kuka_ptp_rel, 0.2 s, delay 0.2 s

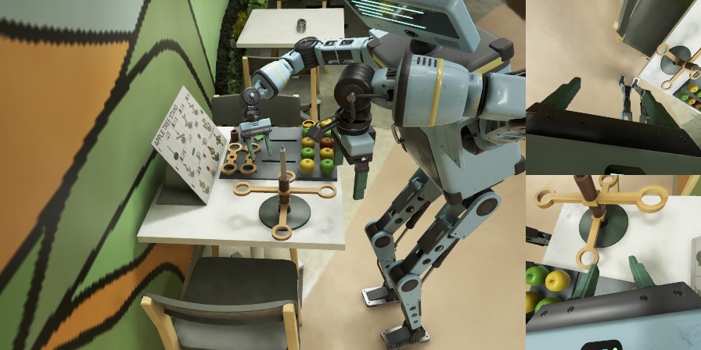R joints 97 53 -91 84 -56 60 -79, 527 -226 857, -5 67 -74, 100 7 -1, 54. L joints 4 132 33 102 129 -88 31, 435 350 1176, 0 0 -100, 0 -100 0, 110. Torso joints 432. Base. Camera 726 1023 1749, -12 -78 -61, -98 20 -5

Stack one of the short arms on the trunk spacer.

R: PTP_REL {A1 -3.05, A2 2.86, A3 1.59, A4 -3.96, A5 2.00, A6 -1.64, A7 -1.72}
